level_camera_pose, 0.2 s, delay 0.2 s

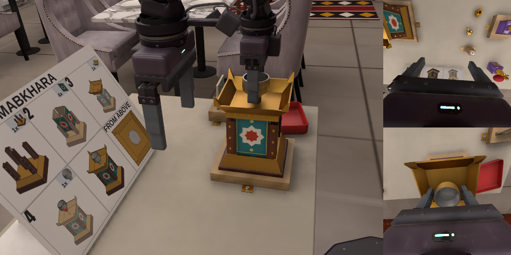R 107 343 689, -1 100 -1, 29 1 96, 68. L -47 275 471, 0 100 0, -33 0 -95, 110. Camera 1296, -4 53 85, 100 8 0
R527586422499600499529501596068 L488569368500600500467500405110

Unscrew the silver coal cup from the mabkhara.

R527586422499600499529501596061
